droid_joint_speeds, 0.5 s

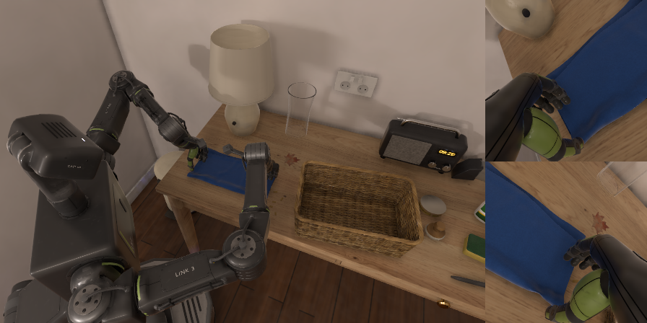R joints 96 8 -90 73 -94 69 -158, 530 75 61, -14 -14 -98, 69 70 -20, 73, tips 15 3 125, 21 91 126, 4 90 126, -13 92 122, -28 93 108. L joints 118 63 -109 138 79 -95 112, 353 250 61, -14 -13 -98, -76 -62 19, 52, tips 15 -14 124, 21 -80 125, 4 -80 125, -13 -81 122, -28 -83 110. Torso joints 226. Camera 263 -506 863, 23 64 -73, 93 -36 -3

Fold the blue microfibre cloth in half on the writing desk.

[0.18, 0.24, 0.08, 0.32, 0.02, 0.12, 0.24, 0.09, 0.000, 0.000, 0.000, 0.000, 0.000, 0.000, 0.000, 0.002, 0.000, 0.000, 0.000, 0.000, 0.000, 0.000, 0.000, 0.03, 0.10, 0.13, -0.05, -0.04, 0.23, -0.70, 0.44, 0.000, 0.000, 0.000, 0.000, 0.000, 0.000, 0.000, 0.000, 0.000, 0.000, 0.000, 0.000, 0.000, 0.000, 0.000, 0.000]
